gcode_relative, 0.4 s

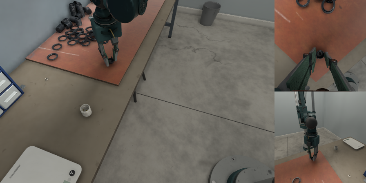R 877 601 55, 11 0 -99, 0 -100 0, 35. Camera 260 756 592, 54 -27 -79, -43 -90 1

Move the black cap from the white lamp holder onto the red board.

G91 G1 X0.1 Y0.2 Z-7.3 A0.0 B0.0 C0.0 S31.0
